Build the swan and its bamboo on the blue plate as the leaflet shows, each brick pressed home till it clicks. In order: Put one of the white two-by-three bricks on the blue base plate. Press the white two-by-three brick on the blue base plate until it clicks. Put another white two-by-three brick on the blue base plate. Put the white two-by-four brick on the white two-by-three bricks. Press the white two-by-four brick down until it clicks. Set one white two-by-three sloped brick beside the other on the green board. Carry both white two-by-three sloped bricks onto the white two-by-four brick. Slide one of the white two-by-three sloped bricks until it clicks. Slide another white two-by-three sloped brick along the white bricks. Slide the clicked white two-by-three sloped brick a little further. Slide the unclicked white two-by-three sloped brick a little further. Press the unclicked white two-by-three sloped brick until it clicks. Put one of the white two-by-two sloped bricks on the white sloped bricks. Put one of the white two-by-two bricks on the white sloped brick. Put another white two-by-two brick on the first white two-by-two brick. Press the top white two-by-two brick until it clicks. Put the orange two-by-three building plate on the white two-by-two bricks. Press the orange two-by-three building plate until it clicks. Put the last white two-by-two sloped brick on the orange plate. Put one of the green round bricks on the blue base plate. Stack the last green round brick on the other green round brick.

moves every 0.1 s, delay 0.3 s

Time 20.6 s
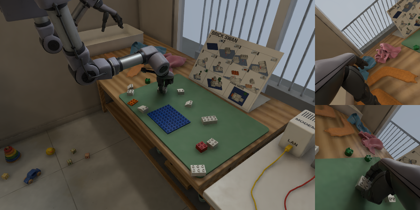C536 R506648487500600500531500595025t514527624i522567625m505567625r489540561l473538555e430590428 L434592565500600500418500443096t515512623i526395624m505394625r484394622l460398603e367592508

R501493479500512500500
R501497472500514500500
R501499467500514500500r500501499l500501498
R502499462500514500500
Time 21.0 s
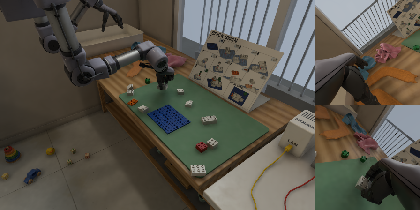C536 R506642483500600500540500592025t514527624i522567625m505567625r488541558l473538553e427590426 L434592565500600500418500443096t515512623i526395624m505394625r484394622l460398603e367592508

R501499457500514500500
R501500456500514500500r500501499l500501499
R502500456500515500500
R502500460500515500500
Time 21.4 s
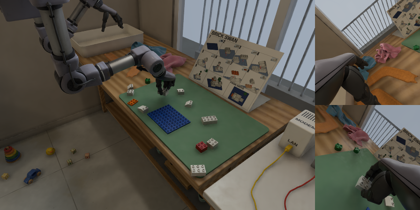C536 R507641465500600500560499580025t514527624i522567625m505567625r488542556l472539551e420592411 L434592565500600500418500443096t515512623i526395624m505394625r484394622l460398603e367592508

R502500462500514500500
R501504467499511500500
R502510473499507500500
R502513480500504500500
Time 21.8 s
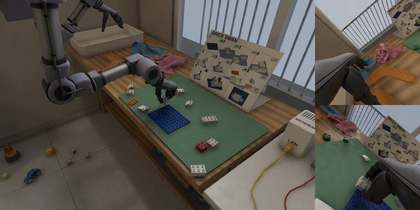C536 R507641448500600501576499565025t514527624i522567625m505567625r488543555l472540550e417590395 L434592565500600500418500443096t515512623i526395624m505394625r484394622l460398603e367592508

R501513485500503500500
R500508492
hold
R500500500
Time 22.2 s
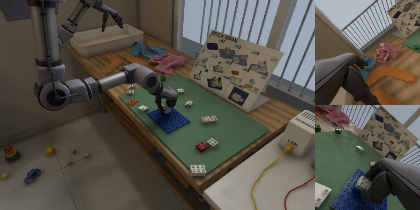C536 R508646438500600500581500558025t514527624i522567625m505567625r488543555l472540550e417588386 L434592565500600500418500443096t515512623i526395624m505394625r484394622l460398603e367592508

hold
hold
R500501499501501500500
R501502498t508542480
R501503498502502500500
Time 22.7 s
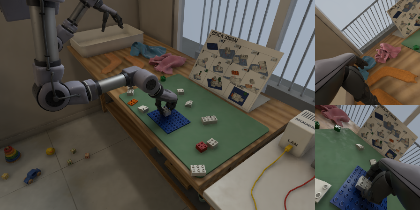C536 R508646437500600500581500558025t514527624i522567625m505567625r488543555l472540550e417588386 L434592565500600500418500443096t515512623i526395624m505394625r484394622l460398603e367592508

R500502499
R499501499501501500500
hold
hold
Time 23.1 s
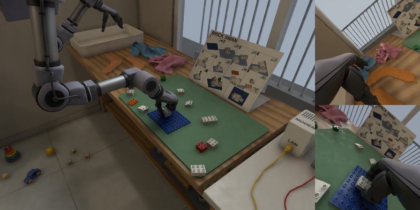C536 R508647437500600502583499556025t516527624i522567625m505567625r488543555l472540550e417588385 L434592565500600500418500443096t515512623i526395624m505394625r484394622l460398603e367592508

hold
R500502500
R500504500
R500504501
R500504500
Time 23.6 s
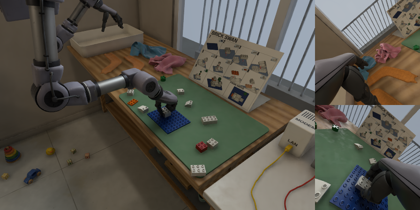C536 R508647436500600503583498556025t516527624i522567625m505567625r488543555l472540550e417588384 L434592565500600500418500443096t515512623i526395624m505394625r484394622l460398603e367592508

R500504500
hold
R500503500
R500502500
R499502500
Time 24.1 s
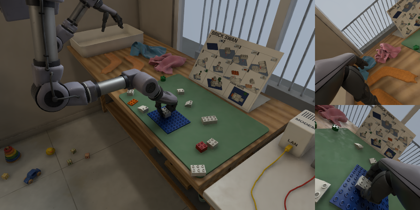C536 R508648437501600503583498556025t516527624i522567625m505567624r488543555l472540550e417588385 L434592565500600500418500443096t515512623i526395624m505394625r484394622l460398603e367592508

hold
R499503500
hold
R499504500
R499503499
R499502499
R498502499
R498501500
hold
R498502500t505542480i498477491
R498503500
R498503500
R498503500
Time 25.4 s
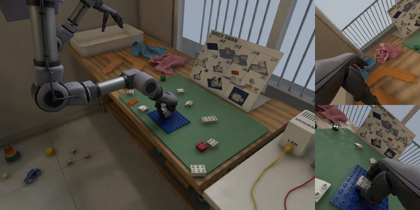C536 R508648437501600503583498556025t516527624i522567625m505567624r488543555l472540550e417588384 L434592565500600500418500443096t515512623i526395624m505394625r484394622l460398603e367592508

R498504500
R499504500
R499505499
hold
R499504499
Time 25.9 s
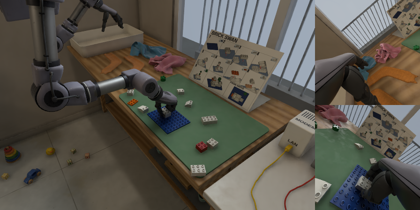C536 R508648437501600503583498556025t514527624i522567625m505567624r488543555l472540550e417588385 L434592565500600500418500443096t515512623i526395624m505394625r484394622l460398603e367592508

hold
R498505500
R498506500
R498507500499500501500
R498508500
R498509499
R498509499
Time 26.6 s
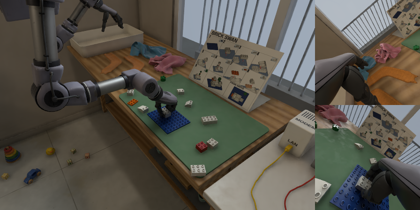C536 R508648437501600503583498556025t514527624i522567625m505567624r488543555l472540550e417588385 L434592565500600500418500443096t515512623i526395624m505394625r484394622l460398603e367592508

R498510499499500502500
R497511499
R497512499499500502500
R496512499499500503500
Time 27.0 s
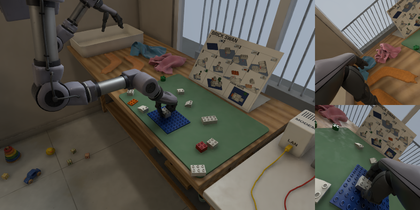C536 R508649437500600502583499556025t514527624i522567625m505567624r488543555l472540550e417588385 L434592565500600500418500443096t515512623i526395624m505394625r484394622l460398603e367592508

R496513499498500504500
R495513499498500505500
R494513498498500505500
R494513498498500504500
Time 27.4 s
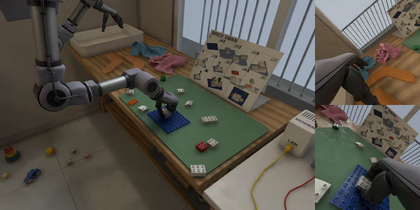C536 R508649437497600501583502556025t514527624i522566624m505566624r488543555l472540550e418588386 L435592565500600500418500443096t515512623i526395624m505394625r484394622l460398603e367592508

Rt507544479i498479493m500481492
R493513497500501502500
R493514497501501501500
R493511497
